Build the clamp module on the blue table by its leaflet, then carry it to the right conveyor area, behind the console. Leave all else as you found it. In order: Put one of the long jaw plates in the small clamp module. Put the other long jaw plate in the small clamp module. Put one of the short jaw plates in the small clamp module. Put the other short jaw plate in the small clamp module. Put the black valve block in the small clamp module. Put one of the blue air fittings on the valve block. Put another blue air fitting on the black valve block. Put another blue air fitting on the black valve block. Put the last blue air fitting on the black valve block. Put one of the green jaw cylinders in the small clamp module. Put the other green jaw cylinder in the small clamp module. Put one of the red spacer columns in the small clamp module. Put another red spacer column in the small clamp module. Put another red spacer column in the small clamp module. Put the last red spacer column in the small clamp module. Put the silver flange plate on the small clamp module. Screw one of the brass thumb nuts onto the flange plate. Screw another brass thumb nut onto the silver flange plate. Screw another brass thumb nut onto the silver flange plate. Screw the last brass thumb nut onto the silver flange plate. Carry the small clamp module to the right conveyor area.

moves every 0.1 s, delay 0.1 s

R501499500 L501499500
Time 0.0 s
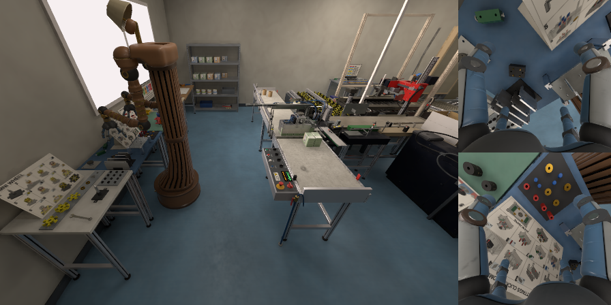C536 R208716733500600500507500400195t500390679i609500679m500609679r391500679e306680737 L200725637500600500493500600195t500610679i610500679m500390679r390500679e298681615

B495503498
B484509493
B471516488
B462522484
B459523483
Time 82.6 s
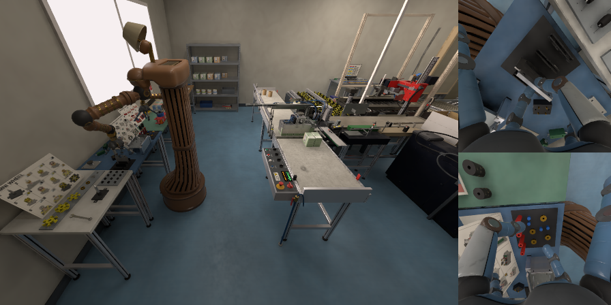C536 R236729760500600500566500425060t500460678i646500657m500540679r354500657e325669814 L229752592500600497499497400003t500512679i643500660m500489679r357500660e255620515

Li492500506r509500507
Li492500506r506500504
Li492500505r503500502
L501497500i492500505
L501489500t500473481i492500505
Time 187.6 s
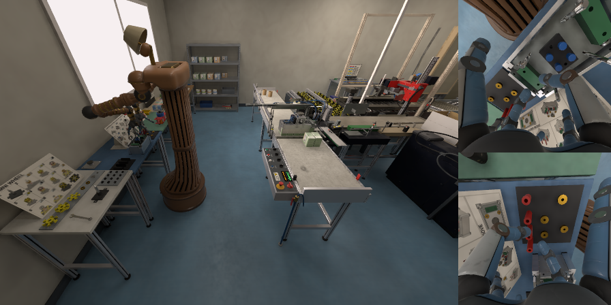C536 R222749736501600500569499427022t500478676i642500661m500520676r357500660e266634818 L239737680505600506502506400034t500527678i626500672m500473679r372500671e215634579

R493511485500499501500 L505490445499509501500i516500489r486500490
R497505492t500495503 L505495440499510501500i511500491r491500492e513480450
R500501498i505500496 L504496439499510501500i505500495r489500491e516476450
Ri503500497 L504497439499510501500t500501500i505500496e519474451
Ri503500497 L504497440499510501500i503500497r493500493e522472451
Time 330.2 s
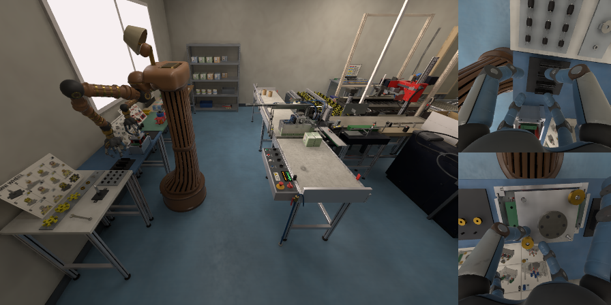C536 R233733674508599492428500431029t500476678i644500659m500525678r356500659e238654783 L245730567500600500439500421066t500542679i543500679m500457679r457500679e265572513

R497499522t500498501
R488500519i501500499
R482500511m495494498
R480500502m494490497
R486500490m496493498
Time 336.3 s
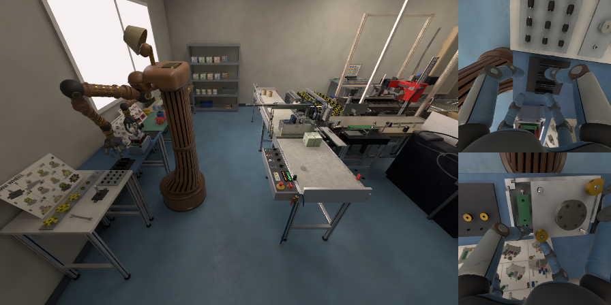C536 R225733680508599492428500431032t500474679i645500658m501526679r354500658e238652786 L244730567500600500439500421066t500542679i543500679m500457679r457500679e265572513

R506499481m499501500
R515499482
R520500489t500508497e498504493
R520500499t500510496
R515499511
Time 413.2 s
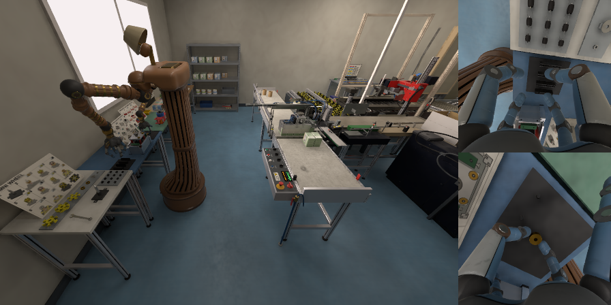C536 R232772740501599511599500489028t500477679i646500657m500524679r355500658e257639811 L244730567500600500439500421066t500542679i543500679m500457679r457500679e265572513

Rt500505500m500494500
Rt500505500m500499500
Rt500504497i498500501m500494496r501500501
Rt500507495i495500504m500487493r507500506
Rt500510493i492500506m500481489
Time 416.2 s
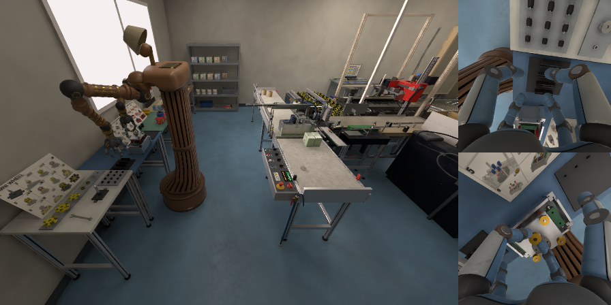C536 R229721660498599512599500514021t500480678i616500677m500521678r382500676e213622750 L244730567500600500439500421066t500542679i543500679m500457679r457500679e265572513

R500509468499497500500
R500514484
R501513496
R501506502
hold
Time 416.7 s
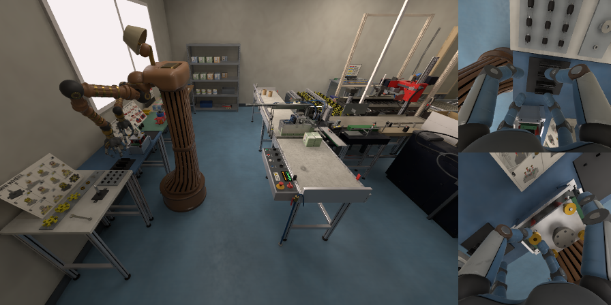C536 R229727651498599511599500516021t500480678i616500677m500521678r382500676e211626741 L244730567500600500439500421066t500542679i543500679m500457679r457500679e265572513

hold
hold
hold
hold
hold
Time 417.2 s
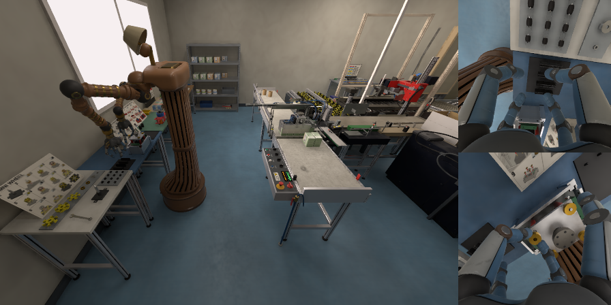C536 R229727651498599511599500516021t500480678i616500677m500521678r382500676e211626741 L245730567500600500439500421066t500542679i543500679m500457679r457500679e265572513

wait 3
R501499501
hold
hold
R502500501
R502502501500499501500
R502504501
R502505501500500501500
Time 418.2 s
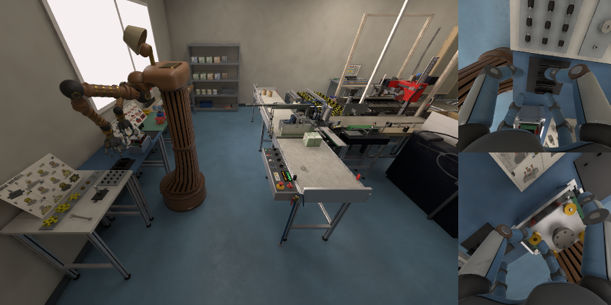C536 R229728651498599511599501517021t500480678i616500677m500521678r382500676e211627740 L245730567500600500439500421066t500542679i543500679m500457679r457500679e265572513

R502504501
R502504501
R501504501
R501505501
R501505501
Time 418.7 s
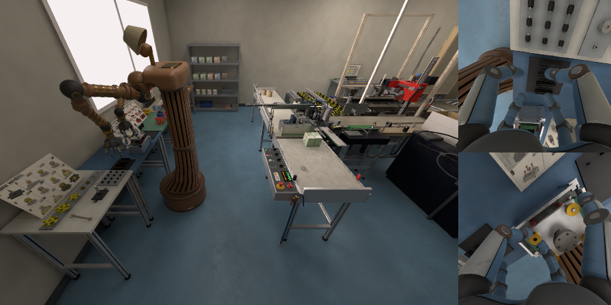C536 R230731651497599511599501517021t500480678i616500677m500521678r382500676e212629740 L245730567500600500439500421066t500542679i543500679m500457679r457500679e265572513

R501504501
R501503501
hold
hold
R501500502500512500500
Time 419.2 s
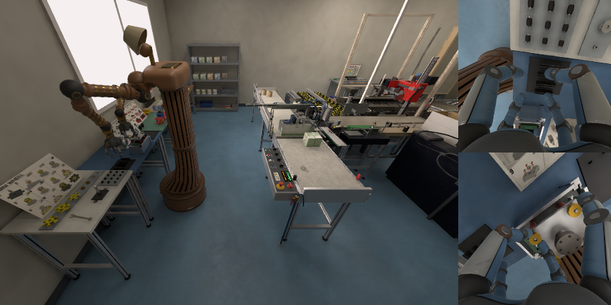C536 R230733651497599511599501517021t500480678i616500677m500521678r382500676e212630740 L245730567500600500439500421066t500542679i543500679m500457679r457500679e265572513

R501500503500526499500e503510506
R501500503500538499500
R501500502500545500500
R501500502500542500500e507519511
R501500502500534500500
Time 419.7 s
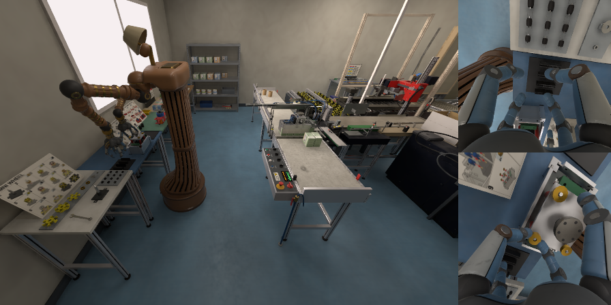C536 R230733651505599510590500456021t500480678i616500677m500521678r382500676e215638745 L244730567500600500439500421066t500542679i543500679m500457679r457500679e265572513

R502500502500520500500
hold
hold
R502499501t500508496m501489494
R501497500t500503499m500496499
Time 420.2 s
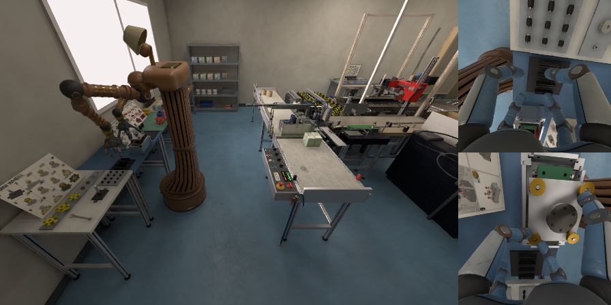C536 R230733651507599509576500435022t500480678i616500677m499521678r382500676e216641747 L244730567500600500439500421066t500542679i543500679m500457679r457500679e265572513

R495497494t500499500m500501500
R492498487m500501500
R502499489t500498499m499502499
R515500496t500497500i500501500m500503500r498500499
R519499506i498501501e501500504
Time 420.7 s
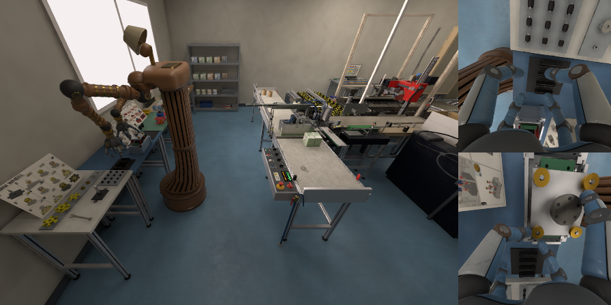C536 R230732647507599509576500435030t500473680i618500676m500523678r382500676e215641743 L244730567500600500439500421066t500542679i543500679m500457679r457500679e265572513

R519500516e502499512
R513500521t500508496
R503500520t500511496
R490499514t500508497
R482500506t500501500i514499492m500501500r487500492
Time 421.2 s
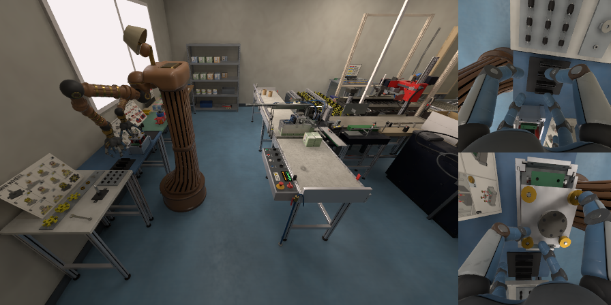C536 R232732656507599508576500435026t500478677i617501676m500524678r380500676e217640751 L245729567500600500439500421066t500542679i543500679m500457679r457500679e265572513

R481500495t500497501i520499489r484500490
R484500486t500496502i520500488r484500490
R492500481i511500492m495496499r489500492
R502500482m494491497e496500480
R513499488i501500498m495493498r497500497
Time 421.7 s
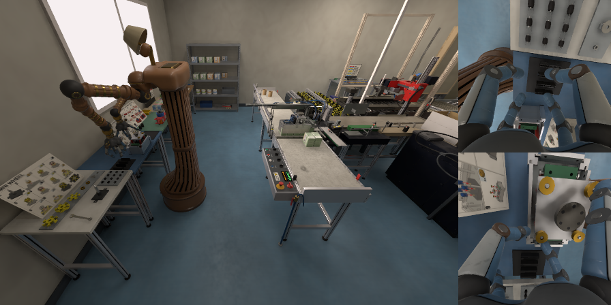C536 R226733648508599509576500435032t500475679i636500666m502527679r362500665e215640744 L244730567500600500439500421066t500542679i543500679m500457679r457500679e265572513

R520499497i502500498m498498500r492500493
R521499508i505500496m499500500
R519500516t500502499m501501500r491500493
R512501521t500507497r495500496
R502500520t500509496
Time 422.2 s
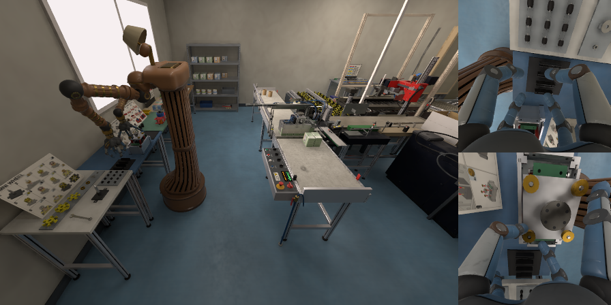C536 R234733653507599509576500436034t500472680i636500666m500525679r356500659e216641747 L244730567500600500439500421066t500542679i543500679m500457679r457500679e265572513

R489499513i505500496
R482500505t500501500i505500496e499494504
R481500495t500498501i505500496r500500499
R485500486i505500496
R493500482i505500496m495495498r499500499
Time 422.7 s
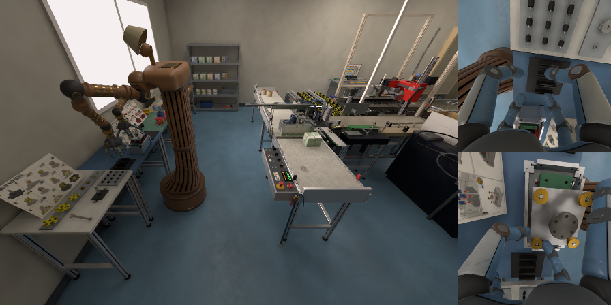C536 R227732653508599509577500436039t500475679i641500662m508533681r356500658e216639748 L245730567500600500439500421066t500542679i543500679m500457679r457500679e265572513

R502500482i505500496m491491497
R513500488i504500496m495493497
R520499496m498498500
R520499507m501500501
R518499516m501501501e502499512
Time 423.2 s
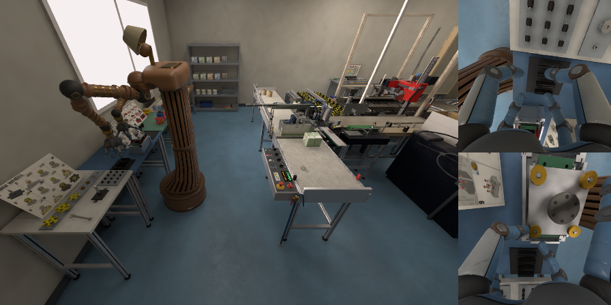C536 R231732648506599509576501435038t500468681i645500658m499525679r354500657e215641743 L244730567500600500439500421066t500542679i543500679m500457679r457500679e265572513

R512500521t500508497e503498517
R502500520t500510496e503497518
R489499514
R482499506t500501500
R481500495t500498501
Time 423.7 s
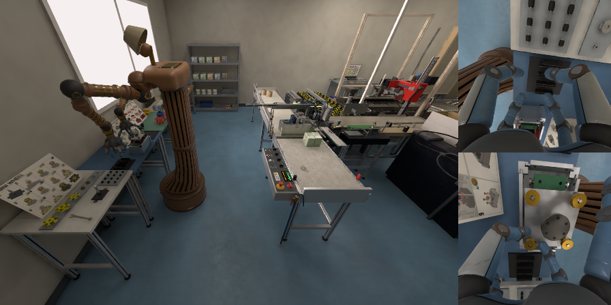C536 R230732656507599508576500436031t500477678i646500657m501527680r354500658e217639751 L245730567500600500439500421066t500542679i543500679m500457679r457500679e265572513

R485500486
R493500481m495495498
R501500481m491491496
R512500488m495493497
R520499497m498499500
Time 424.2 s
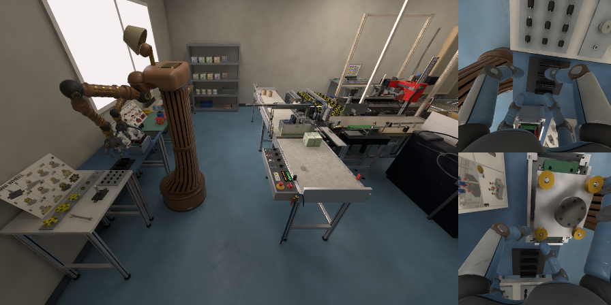C536 R228733647508599509576500435031t500475679i646500657m499525678r354500658e215641743 L244730567500600500439500421066t500542679i543500679m500457679r457500679e265572513

R521499508m501501501e501500504
R519500516
R512500520t500507497
R501499519t500509497
R489499514t500505498
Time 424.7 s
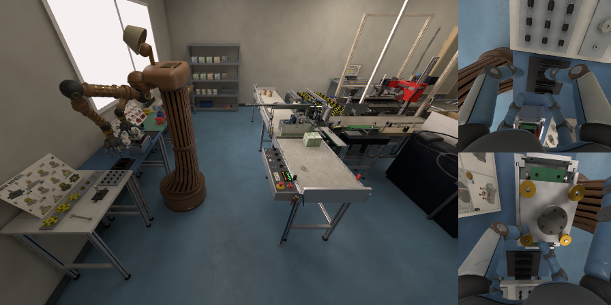C536 R233733655507599508576500435032t500474679i646500657m500526679r354500658e216640749 L245730567500600500439500421066t500542679i543500679m500457679r457500679e265572513

R482500506t500501500
R481500495t500499501
R485500486
R493500481t500499500m495495498e495499480
R502500481m494491497
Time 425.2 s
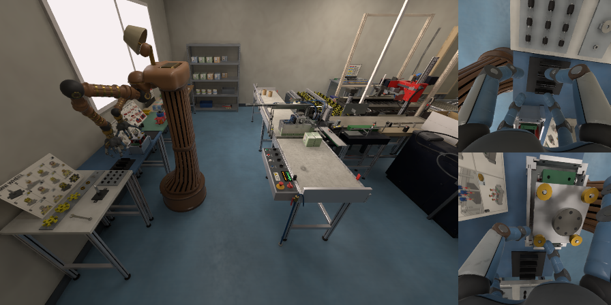C536 R226733651508599509576500436036t500475679i646500657m503531681r354500658e215639746 L245730567500600500439500421066t500542679i543500679m500457679r457500679e265572513

R512500488m494492497
R520499497m497498499
R521499508m499501500
R518499516
R512500521t500508497
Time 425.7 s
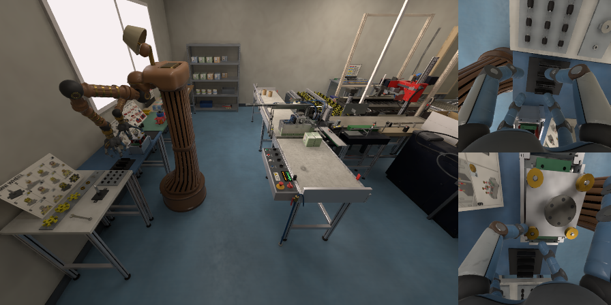C536 R233733650507599509576501435038t500467681i646500657m500525678r354500658e216641745 L244730567500600500439500421066t500542679i543500679m500457679r457500679e265572513

R503500520t500509496
R498500512t500505498
R499500504t500500501
hold
hold
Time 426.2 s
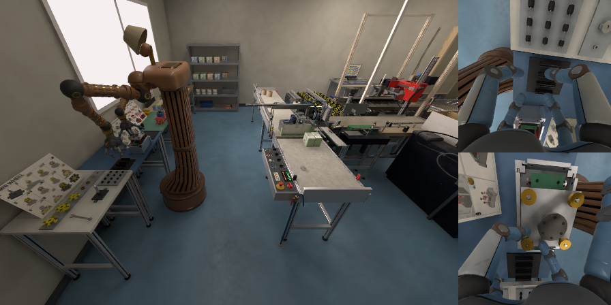C536 R233733655507599509576500435031t500475679i646500657m500526679r354500658e217641750 L245730567500600500439500421066t500542679i543500679m500457679r457500679e265572513

Rt500499500
hold
hold
hold
R492499502e499496501
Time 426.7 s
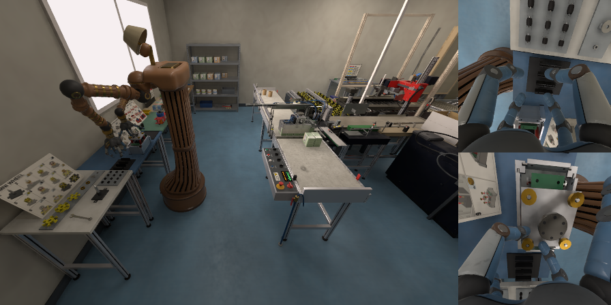C536 R233733656507599509576500435032t500474679i646500657m500526679r354500658e217641750 L245730567500600500439500421066t500542679i543500679m500457679r457500679e265572513

R483499502e498493501
R481499495
R485500487
R493500481m495494499
R501500480m494490497
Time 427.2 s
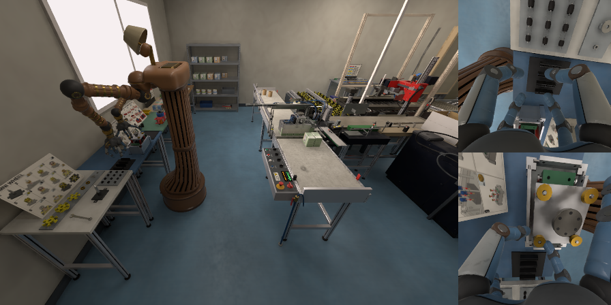C536 R226733651508599509577500436037t500474679i646500657m503531681r354500658e215639746 L245730567500600500439500421066t500542679i543500679m500457679r457500679e265572513

R512500487m495492497
R520499497m498498499
R521499508m499501500
R519499517e502499512
R512500521t500508497
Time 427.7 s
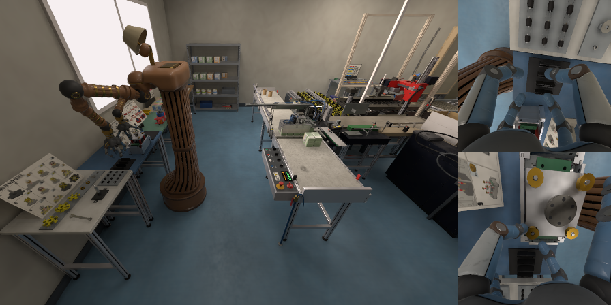C536 R233733651507599509576501435038t500467682i646500657m500525678r354500658e215640745 L244730567500600500439500421066t500542679i543500679m500457679r457500679e265572513

R501500520t500510496
R489500514t500505498
R482500505t500499500
R481500494
R485500486
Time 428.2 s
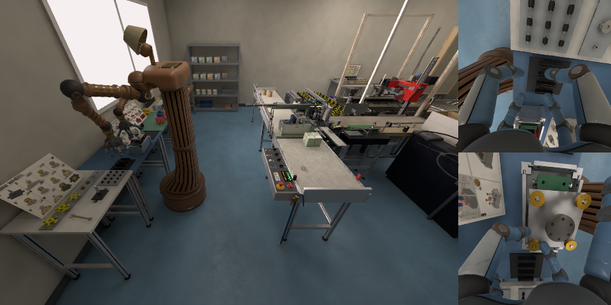C536 R228733655508599509577500436036t500475678i646500657m507530680r354500658e216639750 L245730567500600500439500421066t500542679i543500679m500457679r457500679e265572513

R493499482m495495499
R502499481m494491497e496500480
R513500488m495493497e497500485
R520500497m498498499
R520499508m499500500
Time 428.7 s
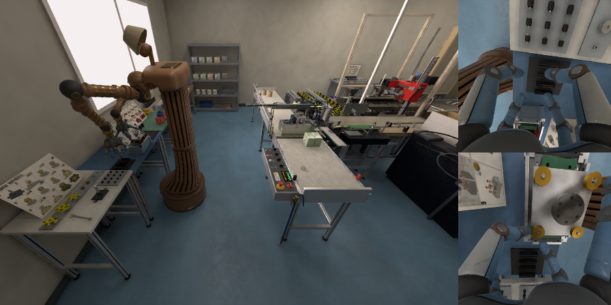C536 R230733647507599509576500435033t500472679i646500657m499525678r354500658e215640742 L244730567500600500439500421066t500542679i543500679m500457679r457500679e265572513

R518499516m501501501
R512500520t500508498
R501499520t500509497
R489499514
R482500505t500500499
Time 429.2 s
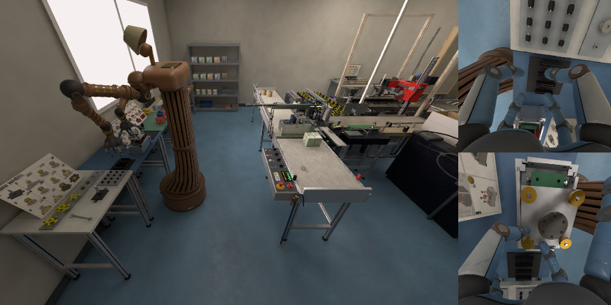C536 R232733656507599508576500435030t500476678i646500657m500526679r354500658e217640751 L245729567500600500439500421066t500542679i543500679m500457679r457500679e265572513

R481500494t500499501
R485500486t500498501
R493500482m495495498e496500481
R502500482m491491497e496500480
R513499488m494492497e498502486
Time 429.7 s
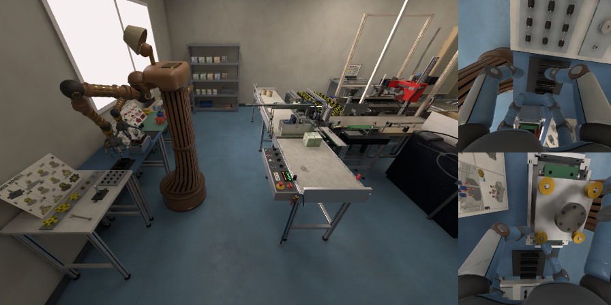C536 R226733649508599509576500435033t500474679i646500657m501527679r354500658e215639743 L244730567500600500439500421066t500542679i543500679m500457679r457500679e265572513

R520499496m498498500e500504494
R520499507m501501500e502504504
R518500516e503502512
R512500521t500508497e504501518
R501499520t500510496e503497519
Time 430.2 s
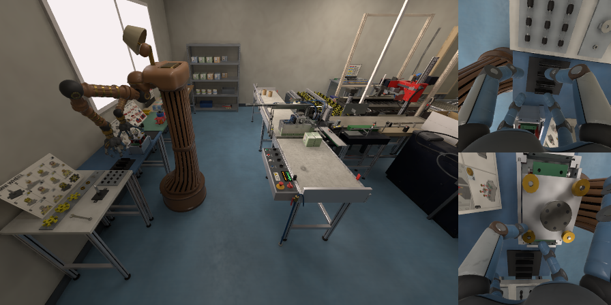C536 R234733653507599508576500436034t500472680i646500657m500526679r354500658e216640747 L244730567500600500439500421066t500542679i543500679m500457679r457500679e265572513

R489500514t500505498
R482500505t500500499
R482500495t500498501
R485500487
R492500482m495495499
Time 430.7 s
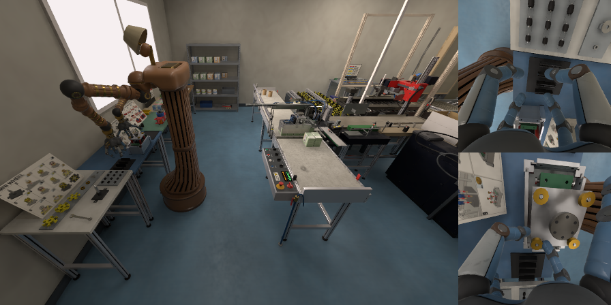C536 R227733653508599509577500436039t500474679i646500657m508533681r354500658e216639748 L245730567500600500439500421066t500542679i543500679m500457679r457500679e265572513

R502499481m491491497
R513499488m494492497
R520499496m498498499e499501493
R521499507m501500500
R518499516m502501501
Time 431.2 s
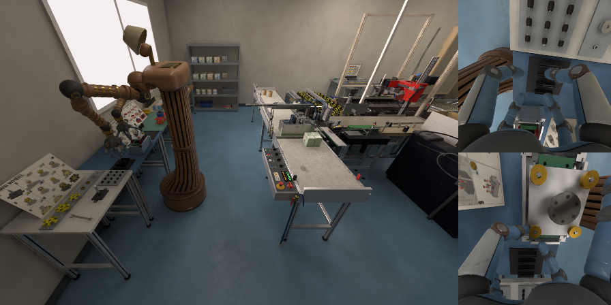C536 R231733648506599509576501435038t500467682i646500657m499525678r354500658e215640743 L244730567500600500439500421066t500542679i543500679m500457679r457500679e265572513

R512500521t500508497
R501500520t500510496
R489500514t500505498
R482500505t500500499
R481499495t500498501
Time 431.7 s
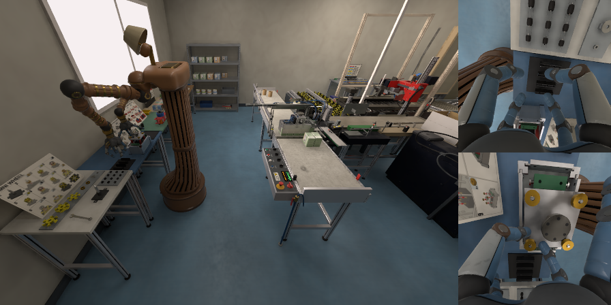C536 R230733656507599508576500435031t500476678i646500657m501527680r354500658e217639751 L245730567500600500439500421066t500542679i543500679m500457679r457500679e265572513

R485499486
R493500481m495495498e495499480
R500500481m490491496
R503499489m494493497
R503499498m498499500
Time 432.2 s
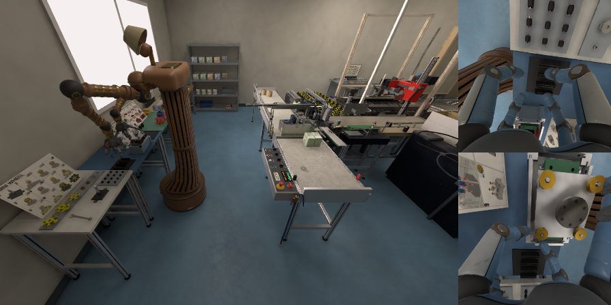C536 R226733647508599509576500435031t500474679i646500657m499525678r354500658e215639742 L244730567500600500439500421066t500542679i543500679m500457679r457500679e265572513

Rm501501501
hold
hold
hold
R510499499
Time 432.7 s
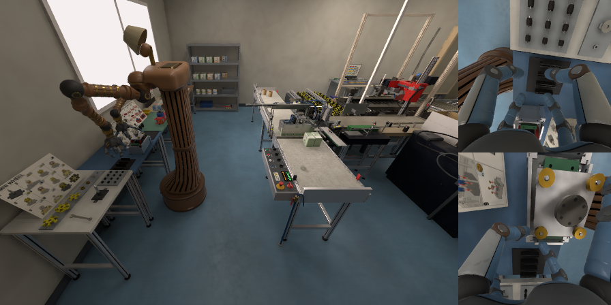C536 R226733648507599509576500435032t500474679i646500657m500526679r354500658e215639743 L245730567500600500439500421066t500542679i543500679m500457679r457500679e265572513

R519499500
R521499507
R518499516
R512500521t500508497
R501500520t500510496e503496518
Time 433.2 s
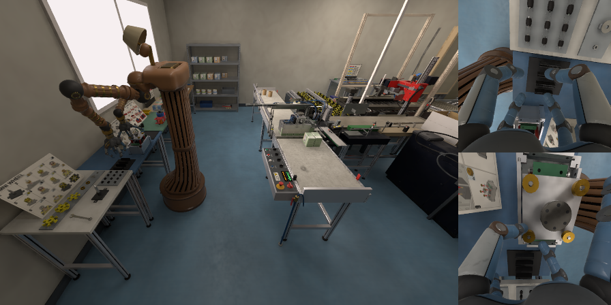C536 R234733653507599508576500436034t500472680i646500657m500526679r354500658e216640747 L244730567500600500439500421066t500542679i543500679m500457679r457500679e265572513

R489500514e501493512
R482499505t500501500
R481499495t500498501
R485500486m499499499
R493500482m495495498
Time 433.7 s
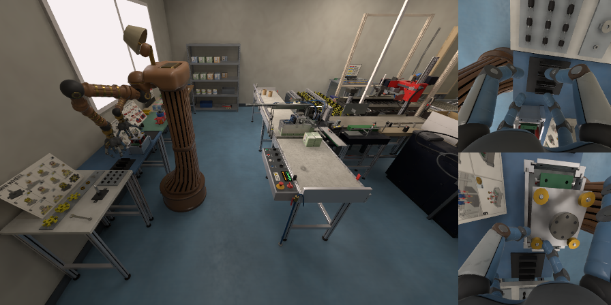C536 R227733653508599509577500436039t500475679i646500657m507533682r354500658e216638748 L245730567500600500439500421066t500542679i543500679m500457679r457500679e265572513

R502500482m494490496
R513499488m496493497
R520499496m498498500
R520499507m499501501
R518500516e502500512
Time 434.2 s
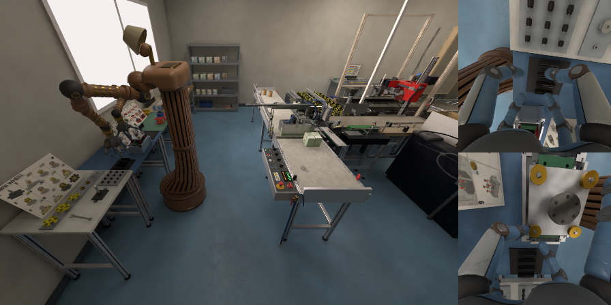C536 R231733648507599509576501435038t500467682i646500657m499525679r354500658e215640743 L244730567500600500439500421066t500542679i543500679m500457679r457500679e265572513

R512500521t500508497e502497517
R502499520t500510496
R489499514t500505498
R482500505t500500499
R481500495t500498501
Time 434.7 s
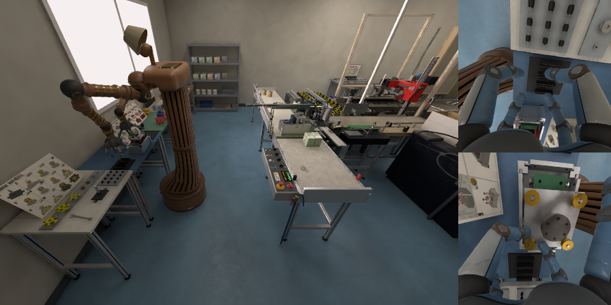C536 R230733656507599508576500435031t500476678i646500657m501527679r354500658e216639751 L245730567500600500439500421066t500542679i543500679m500457679r457500679e265572513

R485500487
R492500482m495495498
R501500481m494491496
R513499488m495492497e498501486
R521499497m498499500e499500493
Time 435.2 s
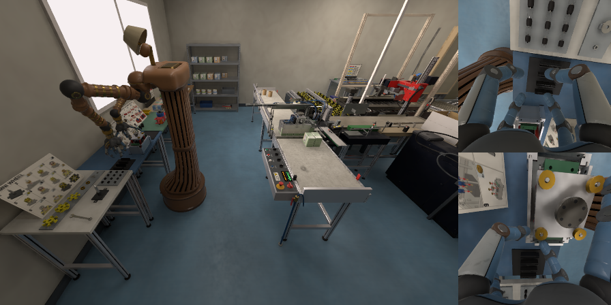C536 R228733647508599509576500435031t500474679i646500657m500525678r354500658e215639742 L244730567500600500439500421066t500542679i543500679m500457679r457500679e265572513

R521499507
R518499516
R512500520t500508497m501501500
R501500520t500509496
R489499514
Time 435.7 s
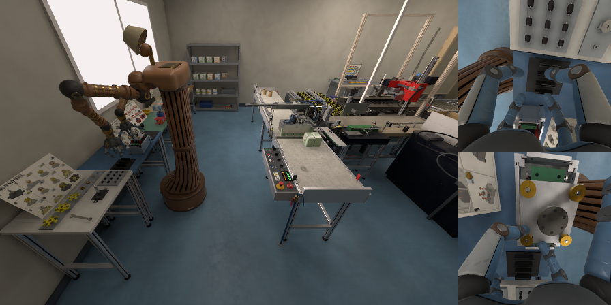C536 R233733655507599508576500435031t500475679i646500657m500525679r354500658e216639749 L245730567500600500439500421066t500542679i543500679m500457679r457500679e265572513

R482499505t500500499
R481500495t500499501
R485500487
R493500482t500499501m495495499
R501500481m490491497e496500479
